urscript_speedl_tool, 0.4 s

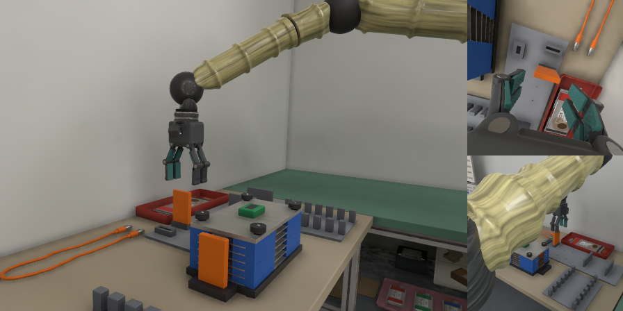R -122 167 827, 0 100 0, -84 0 54, 80. Base. Camera 1130, 0 13 99, 100 -3 0

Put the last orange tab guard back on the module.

speedl(in_tool([0.002, 0.001, 0.018, 0.00, 0.00, 0.02]), a=5)
rq_move(73)
set_base([0.000, 0.000, 0.000])
